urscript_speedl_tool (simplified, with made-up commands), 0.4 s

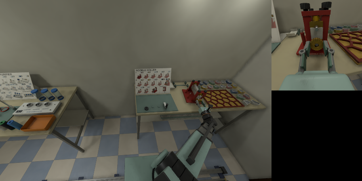R 650 723 586, 12 0 99, 99 0 -12, 39. Base. Camera 791, 0 69 72, 100 0 0

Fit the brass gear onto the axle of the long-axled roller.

speedl(in_tool([-0.001, 0.002, 0.006, 0.00, 0.00, 0.00]), a=5)
rq_move(175)
set_base([0.000, 0.000, 0.000])
